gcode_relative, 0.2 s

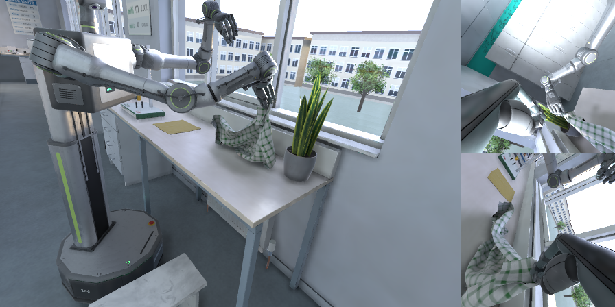R 833 49 1178, 44 31 -84, -38 92 14, 0, tips 16 51 146, 26 57 149, 2 58 150, -15 58 145, -33 59 130. L 616 266 1446, 50 -18 -85, -27 90 -35, 0, tips 18 -54 147, 26 -61 150, 7 -58 150, -15 -58 144, -33 -60 130. Camera 738 -1000 1380, -4 91 -41, 99 8 9

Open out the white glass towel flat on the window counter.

T1 G91 G1 X-20.8 Y-16.6 Z-30.4 A-2.4 B1.9 C2.5 S0.0
T2 G91 G1 X-16.8 Y-19.3 Z-25.0 A0.7 B2.4 C0.6 S0.1
T2 M100 (thumb) -5.4 41.3 22.5
T2 M100 (index) 2.6 -24.8 11.5
T2 M100 (middle) -1.3 -15.2 6.1
T2 M100 (ring) 0.0 -3.7 -0.1
T2 M100 (little) -0.1 -3.6 0.4
